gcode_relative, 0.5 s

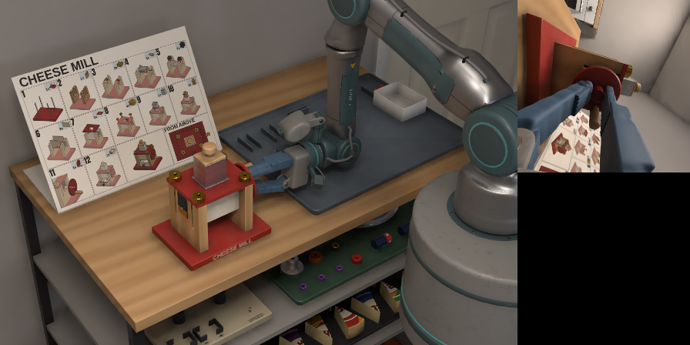R 439 277 108, -5 99 11, 1 -11 99, 20. Base. Camera -759 1073 1165, 67 -46 -59, -56 -83 1

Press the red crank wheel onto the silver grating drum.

G91 G1 X0.3 Y4.3 Z0.9 A0.0 B0.0 C0.0 S0.3
